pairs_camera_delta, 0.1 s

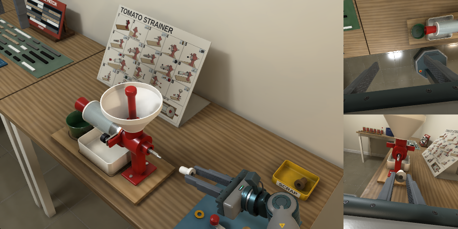R 61 167 943, -74 -21 63, 64 -49 59, 30. L -474 -289 1014, -2 76 65, 76 43 -49, 128. Base. Camera 888, 2 -76 -65

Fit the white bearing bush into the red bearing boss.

R: position x=-44 y=-12 z=+10 rotation rx=+9.4 ry=-6.3 rz=+9.2 grip=-30 | L: position x=+0 y=+0 z=+0 rotation rx=+0.1 ry=+0.0 rz=+0.0 | base forward=+0 left=+0 turn_left=+0.0
